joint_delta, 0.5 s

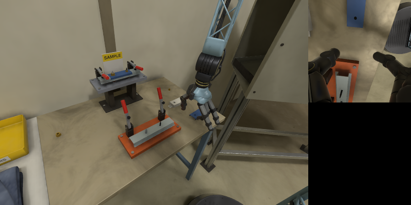R joints 33 59 13 127 58 -13 107, 488 -166 84, 2 -2 -100, -98 20 -3, 76, tips 0 -59 176, 30 124 157, 0 41 171, -30 125 157. Torso joints 817. Base. Camera 334 421 583, 45 -65 -62, -80 -60 5

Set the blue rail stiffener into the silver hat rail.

R494532374416521623438476t500520487i500500500m500495490r500500500 B500500500
